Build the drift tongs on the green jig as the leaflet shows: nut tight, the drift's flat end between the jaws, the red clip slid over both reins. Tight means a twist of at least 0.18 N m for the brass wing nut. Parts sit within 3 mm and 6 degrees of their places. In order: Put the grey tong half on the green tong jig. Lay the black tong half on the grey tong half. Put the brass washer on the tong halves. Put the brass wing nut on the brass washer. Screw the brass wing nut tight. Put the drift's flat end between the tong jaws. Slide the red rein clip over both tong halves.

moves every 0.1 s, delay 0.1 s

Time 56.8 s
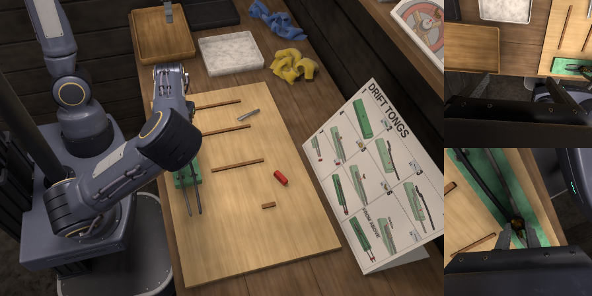C554 R465712423500600500402499518018e475625351 L456659502500600500525500403110e384604473

hold
hold
R499500499500513500500
R499500499500537500500
R499500499500553500500
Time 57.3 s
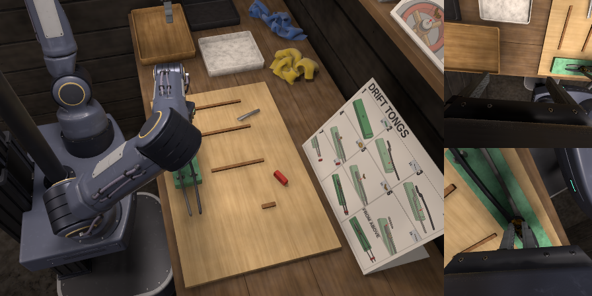C554 R465712423499600500404499526013e474624351 L456659502500600500525500403110e384604473

R499500499500558500500
R499500499500558500500
R499500499500559500500
R499500499500558500500
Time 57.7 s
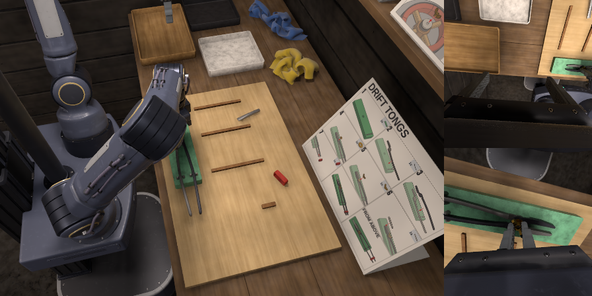C554 R465712423500600501456499590013e467618354 L456659502500600500525500403110e384604473

R499500499499558500500
R499500499499559500500
R500500499500558500500
R499500499500558500500
